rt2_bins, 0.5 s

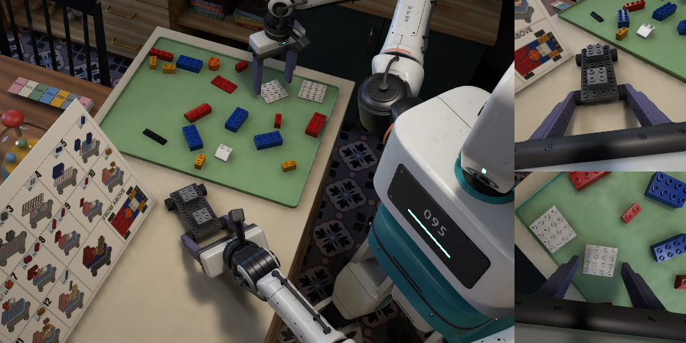R 25 -619 41, 0 0 -100, 100 -4 0, 80. L 372 -330 20, -1 -77 -64, -100 1 0, 89. Base. Camera 658 230 1110, -34 -48 -81, -85 52 5

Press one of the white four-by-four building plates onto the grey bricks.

0 128 128 112 128 128 128 95 128 128 128 128 128 128 96 128 128 128
